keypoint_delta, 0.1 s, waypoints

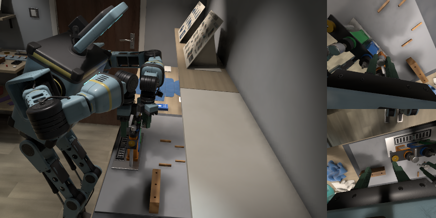R -108 572 884, 0 100 0, 1 0 100, 60. L -29 645 1055, 0 100 0, 59 0 -81, 23. Base. Camera 831, 4 47 88, 100 -8 0

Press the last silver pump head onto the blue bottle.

R499500500501500499502501499 L480470510478500515522500485 B500500500
